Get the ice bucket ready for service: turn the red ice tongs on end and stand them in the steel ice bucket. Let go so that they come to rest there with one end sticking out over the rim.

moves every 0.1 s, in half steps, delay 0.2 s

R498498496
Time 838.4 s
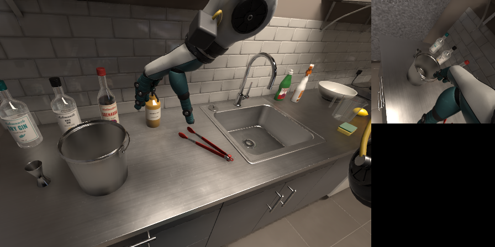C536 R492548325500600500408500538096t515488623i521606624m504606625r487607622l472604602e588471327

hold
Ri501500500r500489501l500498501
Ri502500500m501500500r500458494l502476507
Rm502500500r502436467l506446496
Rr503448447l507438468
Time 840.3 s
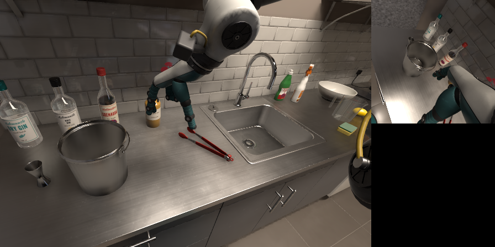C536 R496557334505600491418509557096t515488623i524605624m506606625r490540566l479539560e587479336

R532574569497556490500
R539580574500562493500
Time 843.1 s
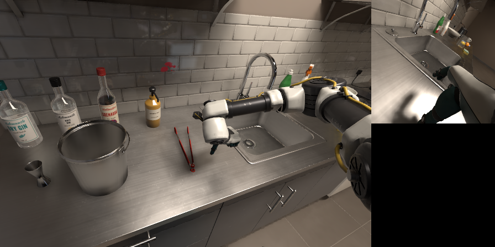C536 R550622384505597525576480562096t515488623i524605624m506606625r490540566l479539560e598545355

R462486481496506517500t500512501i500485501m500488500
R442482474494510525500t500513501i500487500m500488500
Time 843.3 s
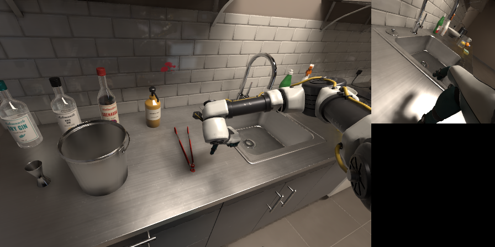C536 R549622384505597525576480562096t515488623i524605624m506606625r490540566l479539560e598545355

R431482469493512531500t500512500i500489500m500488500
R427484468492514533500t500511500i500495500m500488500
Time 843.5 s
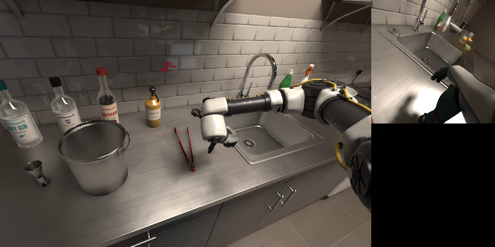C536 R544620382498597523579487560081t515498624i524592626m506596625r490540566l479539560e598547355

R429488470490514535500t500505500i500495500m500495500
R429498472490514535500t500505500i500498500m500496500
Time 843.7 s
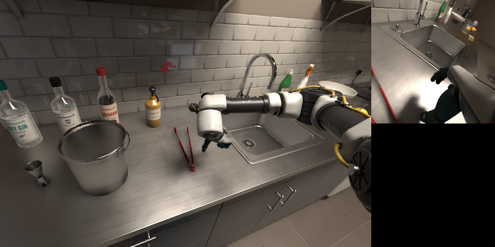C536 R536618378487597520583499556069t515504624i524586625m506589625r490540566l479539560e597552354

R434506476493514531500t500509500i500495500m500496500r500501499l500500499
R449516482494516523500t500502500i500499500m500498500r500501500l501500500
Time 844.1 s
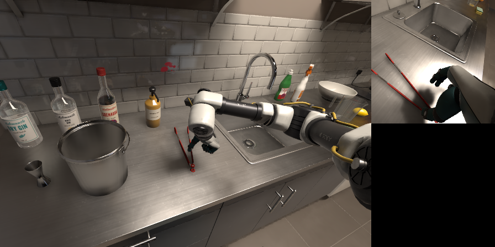C536 R521619373467593517586523546054t515513624i524582625m506583625r490540566l479539559e593565351

hold
R500498497
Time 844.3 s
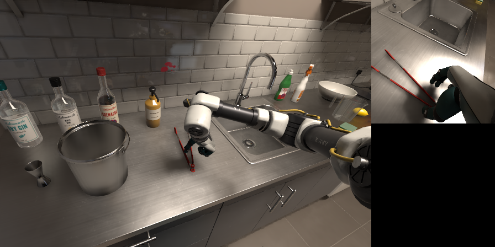C536 R518621372465592516588527540050t515516624i524580625m506581625r490540565l479539559e591571349

Rm500501500
hold
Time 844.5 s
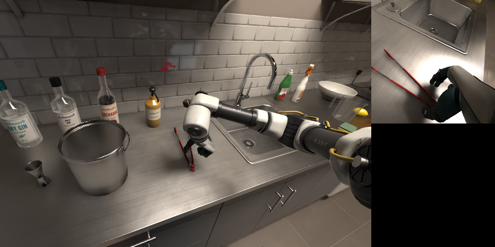C536 R518621372465592517588527540055t515512624i524582625m507583625r490540566l478539560e590573349

hold
R496510499501500498500t500504500i500498500m500498500l501500499
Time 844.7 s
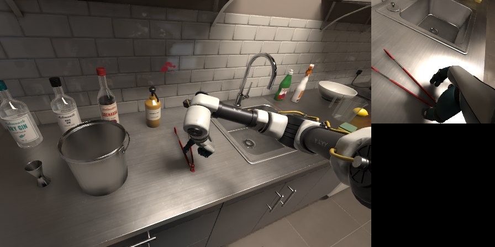C536 R518622372464592517588527540056t515511624i524582625m507583625r490540566l478539560e590573349

R492526501501500496500t501517498i499492499m500492498r500500498l501500498
R492536501502500494500t500506500i500497500m500497500r500500499l500500499
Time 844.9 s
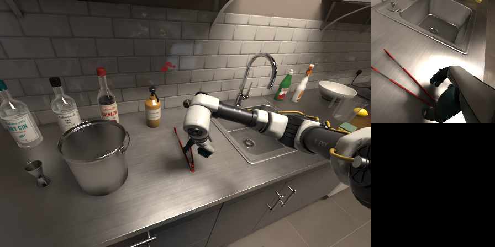C536 R518622372465592517588526540056t515511624i524582625m507583625r490540566l478539560e590573349

R493538503502498494500t501519497i499490499m499490498r500500498l500500498
R494532501501498496500t499493501i501502501m500501501r500500501l500500501
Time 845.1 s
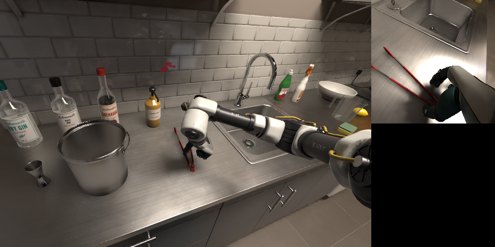C536 R518626373466593517588525540043t515520624i523578625m507578624r490540565l479539559e589576347

R496524499
R497512498501500498500i501505500
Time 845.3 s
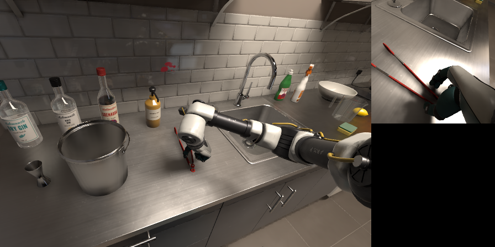C536 R517630373468593517588523541034t516526623i523574625m506575624r490540565l479539558e587581344

Rt500495500
Rm500502501
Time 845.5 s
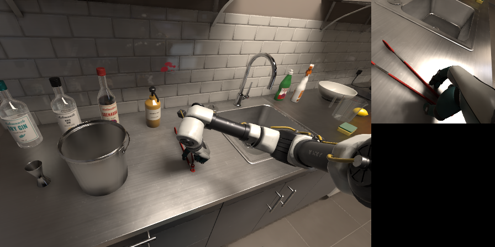C536 R517633373469593517588522541045t515518624i524578626m506577625r490540566l479539559e587583343

hold
Rt500506500i500495500m500496501
hold
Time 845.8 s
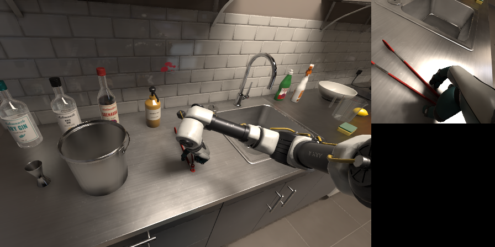C536 R517633373469594517589522541048t515515624i524579625m507577625r490540566l479539560e586584342

Rm500495500
Rt500504500i500496500m500495500
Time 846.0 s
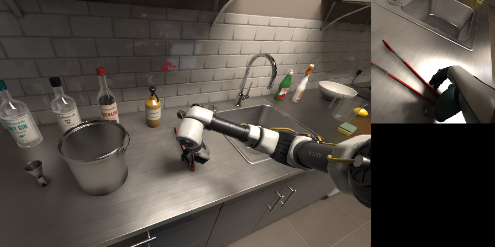C536 R517633373469594517589522541044t515517624i524577625m507576625r490540566l479539560e586584342

Rt500504500i500496500m500495500
Rt500504500i500496500m500495500
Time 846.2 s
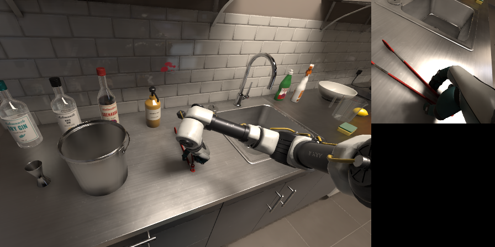C536 R517633373469594517589522541038t515521624i524574625m507573625r490540566l479539560e586584342

Rt500504500i500496500m500495500
Rt500504500i500501500m500495500
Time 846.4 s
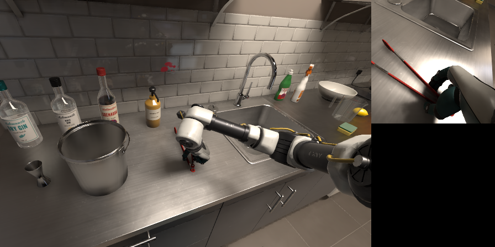C536 R517633373469594517589522541033t515523624i524571625m507570625r490540566l479539560e586584342

Rt500505500m500495500
Rt500499500m500495500
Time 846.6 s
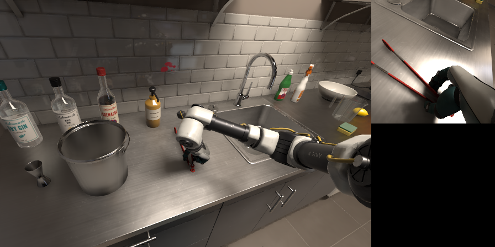C536 R517633373469594517589522541029t515525625i524570625m507567625r490540566l479539560e586584342

Rt501507498i499496499m499496498
Rt502522493i499488498m499490495r500500498l500500498
Rt504537485i498482495m499485492r500500497l501500497
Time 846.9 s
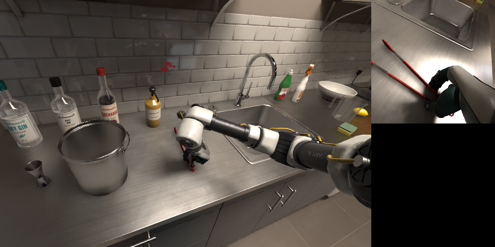C536 R517633373469593517589522541028t515525625i524572625m507565626r490540566l479539560e586584342

Rt504538484i498482495m499483492
Rt503530486i498482494m499483492r500500497l501501497
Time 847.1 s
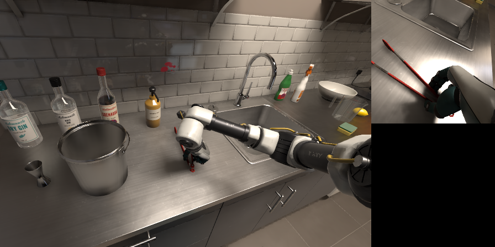C536 R517633373469593517589522541025t515527624i523569625m506564625r490540566l479539559e586584342

Rt501524489i498481494m499483492r500500497
Rm499482492l500500498
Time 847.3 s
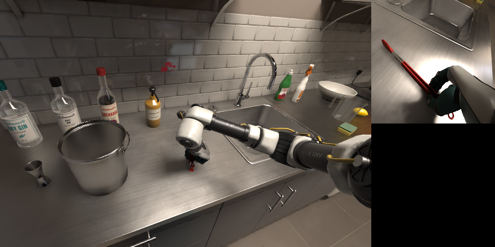C536 R517633373469594517589522541009t517539621i523566624m506560624r490540563l479539557e586584342

Rt501525488r500500497l500500498
Rl500500498
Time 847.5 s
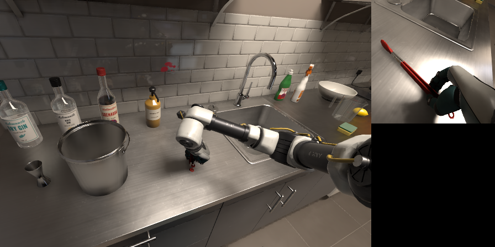C536 R517633373469593517589522541009t517539621i523566624m506560624r490540562l479540556e586584342

R500494497
R498488499497504505500t501527487r500501498l500501498
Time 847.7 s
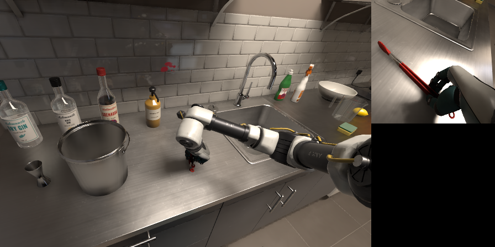C536 R517633373469594517589522541008t517537622i523564624m503558624r490540560l479540555e586584342

R497480500493508507500
R496470502486514510500
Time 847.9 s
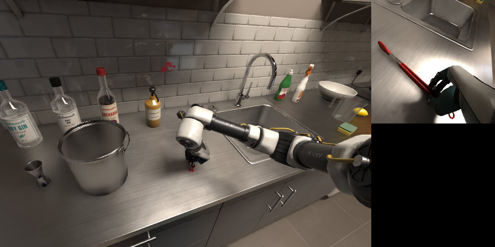C536 R517633373469594517589522541008t517537622i523564624m503558624r490540559l479540553e586584342

R494460501481518513500t500527487r499501498l500501499
R491454499477522516500
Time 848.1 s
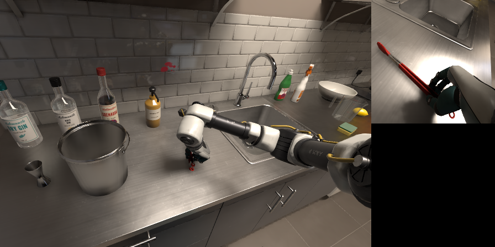C536 R516631373467593516589525538008t516537622i523564624m503558624r490541558l479541552e587582344

R488452499477522516500
R487452498479524517500r500502499
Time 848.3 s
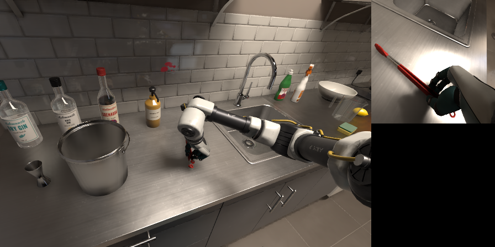C536 R516627374463592512590532530008t516537622i523563624m503558624r490541557l478541552e587578346

R483450496479526517500
R479446495480526518500
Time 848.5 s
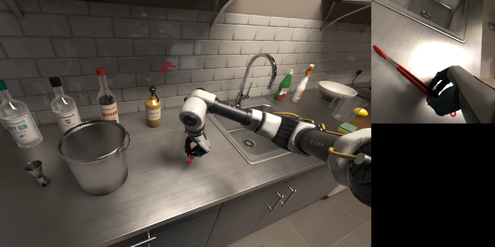C536 R514622373459591507590539519008t515537622i523563624m503558624r490542556l478542551e587574349

R476444496481526516500
R473442496481528516500t499527487m503484491
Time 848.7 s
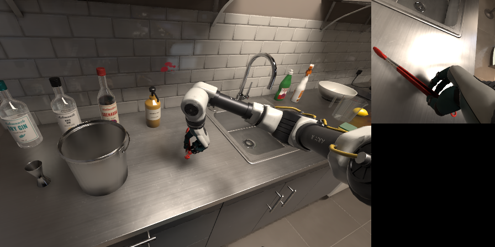C536 R512617373454588504588546506008t515537622i523563624m503558624r490543556l478542551e586570351

R472440495483528517500
R472440495486528517500
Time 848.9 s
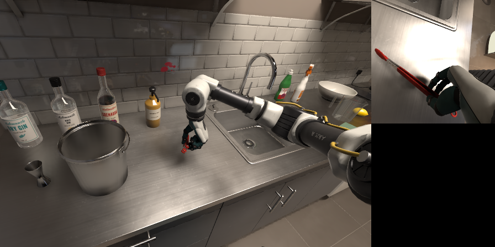C536 R510611373448586503585552494008t515537622i523563624m503558624r490543556l478542551e586568352

R470440494486530517500m495486493
R469438493486530517500t501528486i498489495
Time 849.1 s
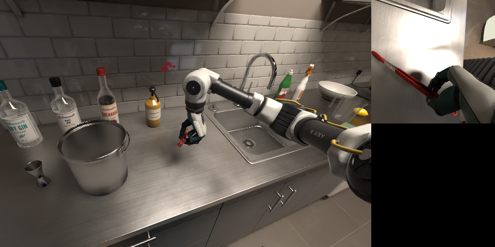C536 R507605373443582503581556481008t516536623i523561624m510559624r490543556l478542551e584566353

R466436493487530515500
R464436492487530515500t504528486m498483491
